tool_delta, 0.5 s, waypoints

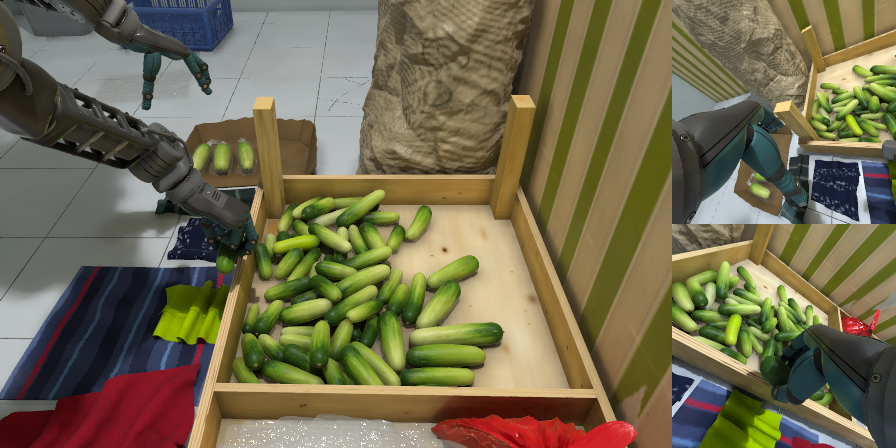R -207 628 722, -7 100 0, 99 7 -9, 30, tips 15 23 125, 24 68 125, 6 67 125, -10 43 56. L -310 429 927, 0 100 0, -84 0 -54, 96, tips 15 12 123, 21 -106 124, 4 -106 125, -13 -107 122. Base. Camera 790, -2 63 78, 100 3 0

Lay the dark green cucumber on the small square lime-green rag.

R484426582505498466486t501518496i499491498m500491497r500500500 L500501500 B500500500
